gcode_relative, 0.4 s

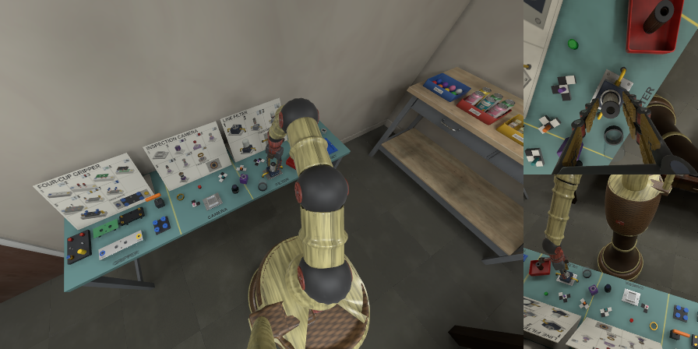R 670 -141 78, 1 0 -100, -79 -62 0, 50. Camera 47 165 1062, 50 -19 -84, -35 -94 0

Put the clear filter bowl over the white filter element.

G91 G1 X-3.3 Y4.4 Z38.6 A0.1 B0.1 C0.0 S74.0
